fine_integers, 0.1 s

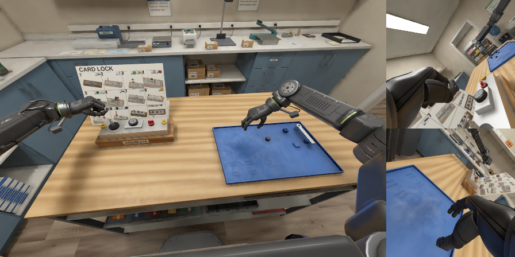R 527 -312 92, 0 0 -100, -1 100 0, 53, tips 13 6 105, 20 72 106, 5 72 105, -8 34 56, -18 33 50. L 597 321 170, 29 -62 -73, -24 69 -68, 0, tips 29 -54 85, 17 -35 54, 4 -34 54, -8 -32 49, -19 -32 46. Base. Head -5 48. Camera 133 -4 551, 66 -6 -74, -9 -100 0
52699,-31210,9191,-178,31404,68,5308,1255,635,10455,1971,7204,10565,528,7201,10534,-829,3364,5563,-1828,3293,4962,59716,32138,17042,-5007,27126,-10555,0,2935,-5447,8550,1686,-3475,5355,442,-3399,5367,-822,-3178,4917,-1871,-3169,4600,0,0,0,-858,8377

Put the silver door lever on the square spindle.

52709,-31363,9128,-177,31405,92,5311,1245,661,10454,1971,7225,10564,526,7189,10534,-830,3365,5575,-1802,3311,4898,59724,31968,17085,-5004,27134,-10529,0,2895,-5520,8541,1689,-3472,5344,442,-3401,5360,-837,-3197,4969,-1827,-3116,4592,90,-5854,2,-861,8377
